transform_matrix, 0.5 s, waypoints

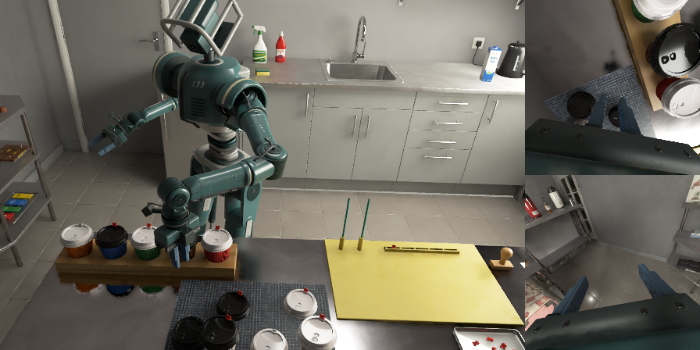R 363 -373 83, 93 0 -37, 0 -100 0, 89. L 492 487 147, 0 0 -100, -98 -18 0, 22. Base. Camera 887 1212 898, -58 -62 -52, -74 67 3
right matrix: 0.373 0.003 0.928 0.363 0.002 -1.000 0.002 -0.373 0.928 0.001 -0.373 0.083; gripper: 0.089
left matrix: 0.177 -0.984 -0.001 0.492 -0.984 -0.177 -0.001 0.487 0.000 0.001 -1.000 0.147; gripper: 0.022
base: 0.000 0.000 0.000

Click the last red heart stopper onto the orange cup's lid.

right matrix: 0.372 0.003 0.928 0.362 0.004 -1.000 0.001 -0.371 0.928 0.003 -0.372 0.084
left matrix: 0.177 -0.984 0.000 0.492 -0.984 -0.177 -0.003 0.488 0.003 0.000 -1.000 0.146
base: -0.021 0.036 0.195
